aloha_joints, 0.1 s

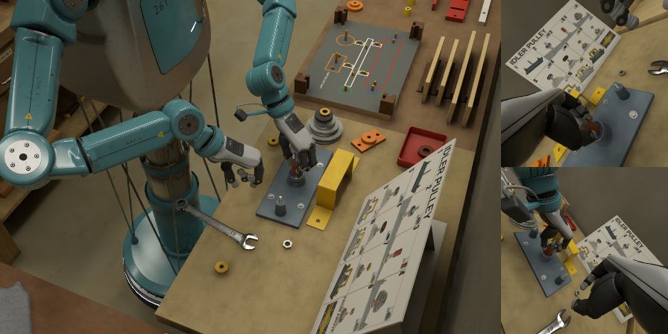R joints 20 59 -45 125 31 -59 39, 384 -232 1016, 0 0 -100, 94 34 0, 11, tips 15 28 124, 15 65 125, 6 43 74. L joints 54 5 -93 78 17 -61 71, 442 -71 931, 1 0 -100, -94 34 -1, 16, tips 15 -31 124, 24 -62 125, 6 -63 125. Torso joints 489. Base. Camera 730 -896 1899, -30 60 -74, 91 40 -4
[0.939, 0.081, -1.622, 1.354, 0.301, -1.065, 1.248, 0.17, 0.015, -0.031, 0.124, 0.024, -0.062, 0.125, 0.006, -0.063, 0.125, 0.346, 1.031, -0.792, 2.185, 0.533, -1.025, 0.678, 0.12, 0.015, 0.028, 0.124, 0.015, 0.065, 0.125, 0.006, 0.043, 0.074, 0.489, 0.000, 0.000, 0.000]

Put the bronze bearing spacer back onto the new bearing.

[0.939, 0.084, -1.622, 1.359, 0.302, -1.067, 1.248, 0.01, 0.016, -0.035, 0.123, 0.024, -0.060, 0.125, 0.006, -0.060, 0.124, 0.345, 1.032, -0.792, 2.186, 0.532, -1.026, 0.679, 0.12, 0.015, 0.028, 0.124, 0.015, 0.065, 0.125, 0.006, 0.044, 0.074, 0.489, 0.000, 0.000, 0.000]
